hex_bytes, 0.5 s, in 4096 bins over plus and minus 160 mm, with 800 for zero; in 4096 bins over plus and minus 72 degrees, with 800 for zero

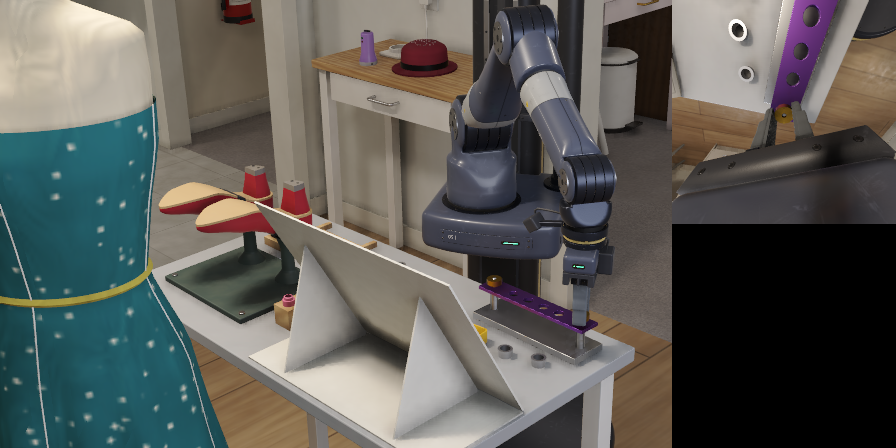R 339 787 1422, 0 100 0, 34 0 94, 24. Camera 1663, -2 40 92, 100 6 0

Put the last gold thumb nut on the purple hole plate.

8027F38007F9802E70FFA
